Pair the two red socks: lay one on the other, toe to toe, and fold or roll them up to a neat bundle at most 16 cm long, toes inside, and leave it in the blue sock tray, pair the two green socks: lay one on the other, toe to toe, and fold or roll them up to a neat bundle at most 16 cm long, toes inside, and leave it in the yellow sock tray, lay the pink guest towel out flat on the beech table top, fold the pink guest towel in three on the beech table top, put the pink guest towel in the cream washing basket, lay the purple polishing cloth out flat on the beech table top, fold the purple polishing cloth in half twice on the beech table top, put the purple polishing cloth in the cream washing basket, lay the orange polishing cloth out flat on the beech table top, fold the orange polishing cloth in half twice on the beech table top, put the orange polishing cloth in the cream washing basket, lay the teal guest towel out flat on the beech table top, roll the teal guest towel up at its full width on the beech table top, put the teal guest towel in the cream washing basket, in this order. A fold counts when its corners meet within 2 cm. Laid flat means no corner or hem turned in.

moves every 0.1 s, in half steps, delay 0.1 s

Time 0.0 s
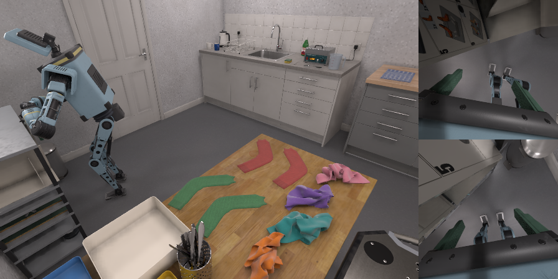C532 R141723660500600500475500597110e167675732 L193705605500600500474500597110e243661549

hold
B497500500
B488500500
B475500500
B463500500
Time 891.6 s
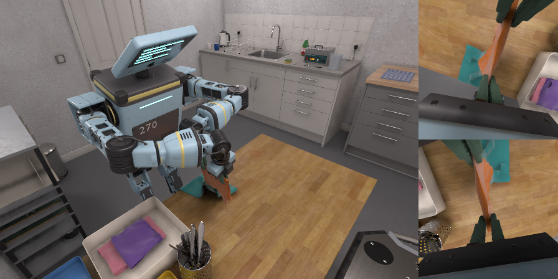C532 R508659421509597521570479568013e429600392 L488660442518598512432521429003e530600493

R461528500 L462526499
R464526502 L465526501e481510480
R466526503 L467526502
R470524504 L468524503
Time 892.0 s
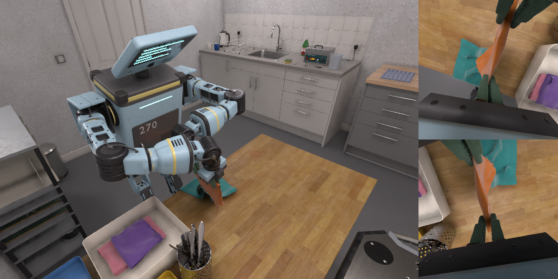C532 R499665421509597521570479568013e423603387 L480666442518598512432521429003e526603488

R473520503 L472524505
R477518503 L476520505
R480516502 L479516504
R487510502 L487510502
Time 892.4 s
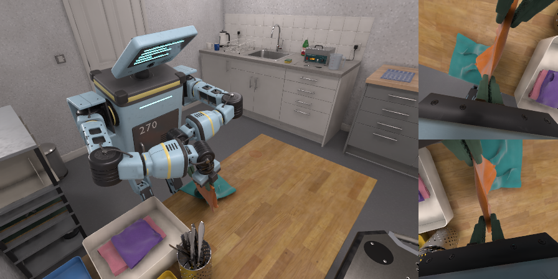C532 R494670422508597521570479568013e418605384 L474671443518598511432521429003e523606486

hold
L500500500
hold
hold
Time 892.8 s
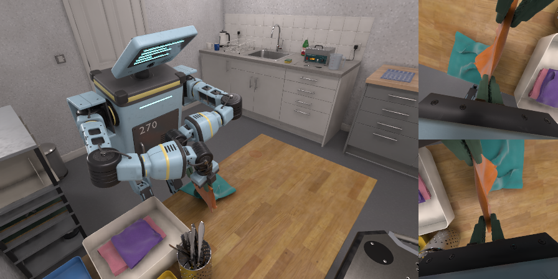C532 R493671422508597521570479568013e417606383 L473672443518598511432521429003e522607485

hold
hold
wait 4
B500499500
B500497500
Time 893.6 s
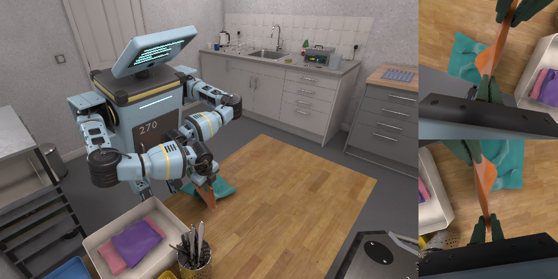C532 R493670422508597521570479568013e417606383 L473671443518598511432521429003e522607485

B499493500
B498488500
B498483500
B498480500
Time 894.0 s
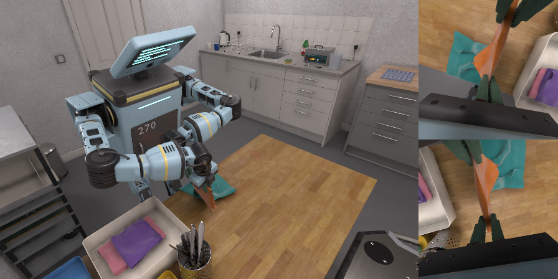C532 R492671421508597521570480568013e415606382 L472672442518598511432521429003e520607483

B497476500
B497473500
B497470500
B496467500
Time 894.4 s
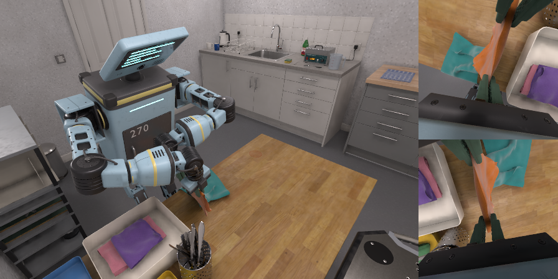C532 R483671414508597521570479568013e407606375 L463672435518598511432521429003e512607477

B496465501
B496464501
B496462500
B495461500
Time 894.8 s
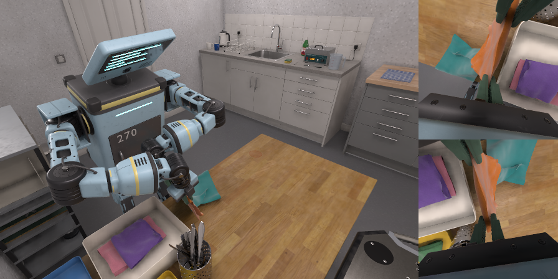C532 R471670405508597521570479568013e396606366 L452671426518598511433521429003e501607468

B495461500
B495462500
B496463500
B496465501
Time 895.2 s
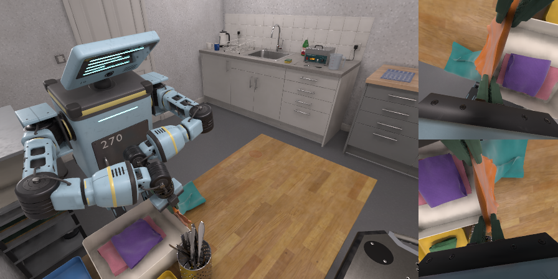C532 R458670394508597521570479568013e382606356 L438671415518598512432521429003e488607457

B496467501
B496468500
B497471500
B497474500
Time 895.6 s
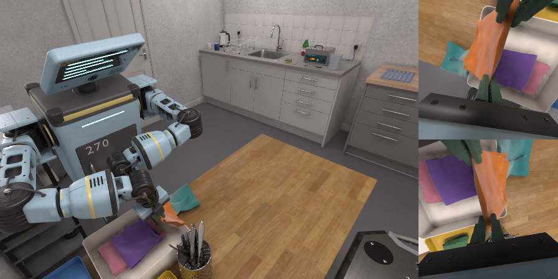C532 R447671385508597521570479568013e371606346 L427671406518598512433521429003e476607448

B498478500
B498482500
B498485500
B499489500
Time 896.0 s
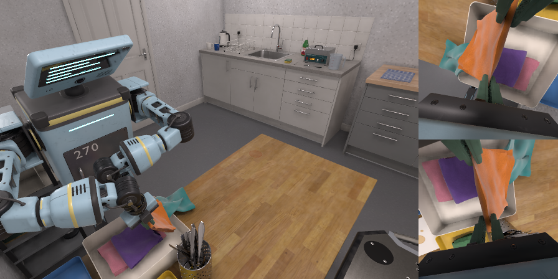C532 R439670379508597521570479568013e363606340 L419671400518598512433521429003e468607442

B499494500
hold
hold
hold
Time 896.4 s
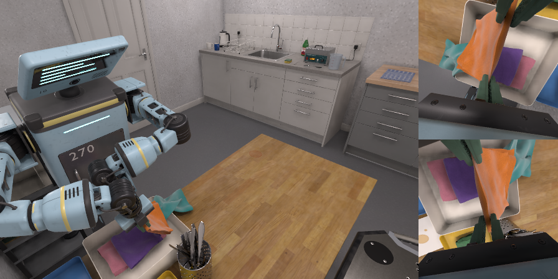C532 R436671377508597521570479568013e361606338 L417672398518598512433521429003e466607440

hold
hold
hold
hold
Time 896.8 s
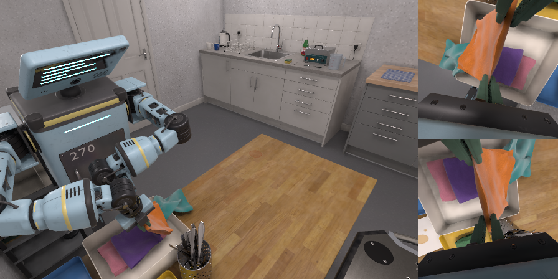C532 R437671377508597521570479568013e361606338 L417671398518598512433521429003e466607440

hold
hold
hold
hold
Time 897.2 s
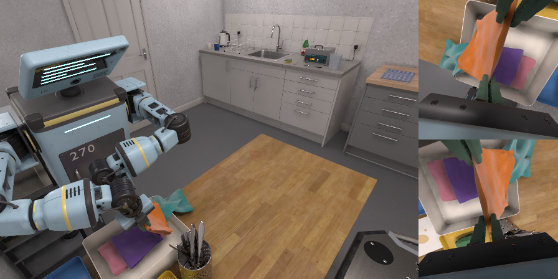C532 R437670377508597521570479568013e361606338 L417671398518598511433521429003e466607440

hold
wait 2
R486510492 L486510492
R472522484 L472522484
R460536477 L459536479
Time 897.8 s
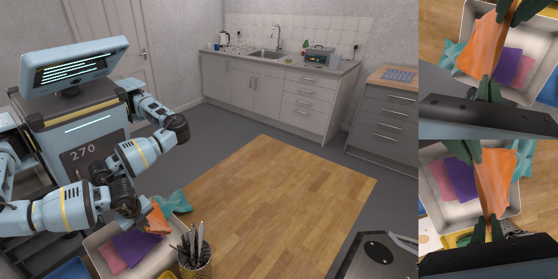C532 R435672376508597521570480568013e360606338 L415673397518598512433521429003e465607439

R455544474 L453544473
R450552471 L449550473
R451554469 L447552472
R452558472e457520487 L449558473
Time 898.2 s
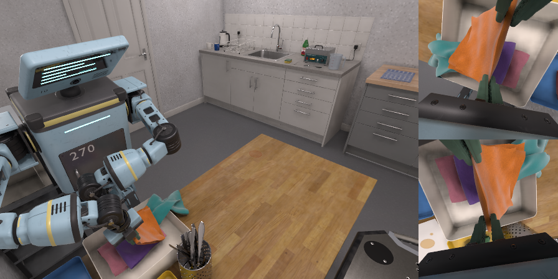C532 R425682370508597521570479568013e351611334 L405683392518598512433521429003e456614433

R455560474 L453560473
R460558477 L462558478
R468556484 L468554484e459526488
R476554493 L476552493
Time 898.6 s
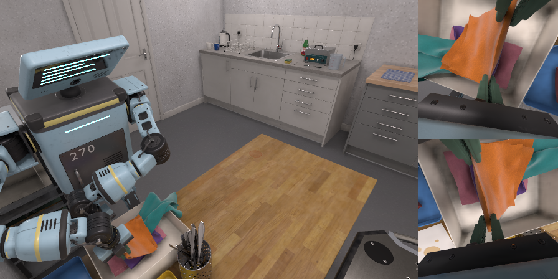C532 R416694365508597521570479568013e342616332 L396695387518598512433521429003e444622428

R486550501 L487548499
R497544510 L498546508
R504542514 L504542516
R508534514 L509536517
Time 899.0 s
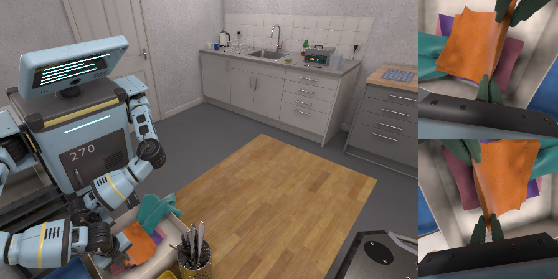C532 R414705366508597521570479568013e341622333 L393706387518598512433521429003e439627428

R510528515 L508530514
R510520510 L508522509
R507516508 L508516507
L504508505
